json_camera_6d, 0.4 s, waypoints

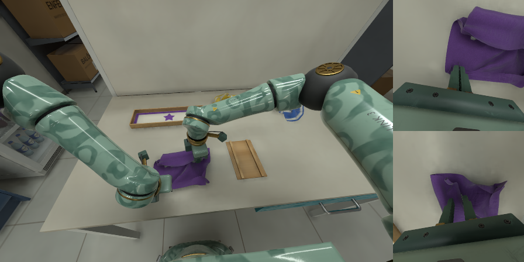R 3 106 541, 0 66 75, 23 73 -64, 21. L -133 198 478, -4 40 92, 99 -7 7, 2. Base. Head -6 49. Camera 1309, 0 -66 -75
{"right": {"position": [0.003, 0.106, 0.541], "rotation": [0.974, -0.169, 0.151, 0.226, 0.733, -0.642], "gripper": 0.021}, "left": {"position": [-0.133, 0.198, 0.478], "rotation": [-0.096, -0.916, 0.391, 0.995, -0.074, 0.071], "gripper": 0.002}, "base": [0.000, 0.000, 0.000], "head": [-0.097, 0.850]}

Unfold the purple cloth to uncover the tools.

{"right": {"position": [0.001, 0.100, 0.534], "rotation": [0.976, -0.163, 0.145, 0.218, 0.734, -0.644], "gripper": 0.030}, "left": {"position": [-0.133, 0.198, 0.479], "rotation": [-0.096, -0.916, 0.391, 0.995, -0.074, 0.071], "gripper": 0.001}, "base": [0.000, 0.000, 0.000], "head": [-0.096, 0.850]}
